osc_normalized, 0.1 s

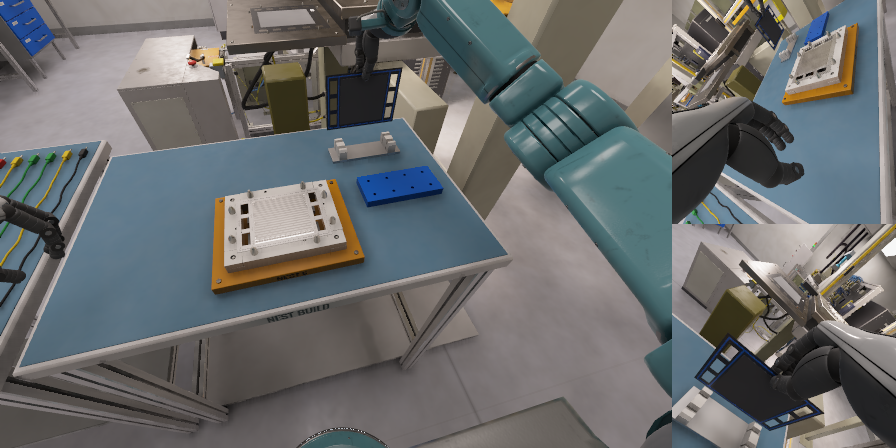R 754 -228 204, 21 0 -98, 98 1 21, 0, tips 15 41 123, 23 51 126, 6 52 125. L 451 320 136, 2 -3 -100, -70 71 -4, 29, tips 15 -25 124, 23 -69 125, 6 -69 126. Base. Head -14 50. Camera 165 -18 445, 62 -16 -77, -24 -97 0

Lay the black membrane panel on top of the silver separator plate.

[-0.107, 0.097, 0.009, 0.003, -0.073, 0.000, 1.00, 0.000, 0.000, 0.000, 0.000, 0.000, 0.000, 0.000, 0.000, 0.000, 0.000, 0.000, 0.000, 0.000, 0.000, 0.000, 0.39, 0.000, 0.000, 0.000, 0.000, 0.000, 0.000, 0.000, 0.000, 0.000, 0.000, 0.000, 0.000, 0.000, 0.000]
